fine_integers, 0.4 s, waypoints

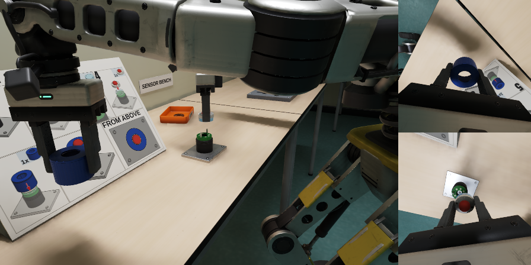R 388 -133 110, -1 -1 -100, -5 -100 1, 42. L 608 208 146, 0 0 -100, 99 -11 0, 55. Base. Camera 429 561 320, -3 -93 -35, -100 4 -3
38840,-13261,11035,31345,-863,-82,4225,60845,20838,14622,23388,20953,22,5500,0,0,0

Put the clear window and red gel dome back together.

39630,-11925,9232,31389,-878,-8,3175,60836,20827,14635,23388,20951,15,4619,-24,5,-3
